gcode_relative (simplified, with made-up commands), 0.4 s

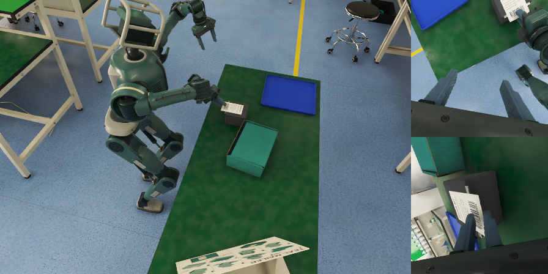R 449 87 83, 78 -14 -62, -61 11 -79, 14. L 346 280 341, 34 0 -94, -72 -64 -26, 70. Base. Camera 425 -1138 1215, -4 65 -76, 100 8 3

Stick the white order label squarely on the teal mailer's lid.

T1 G91 G1 X0.4 Y0.2 Z8.4 A0.0 B0.0 C0.0 S0.0
M100 (base) -0.3 0.0 0.0
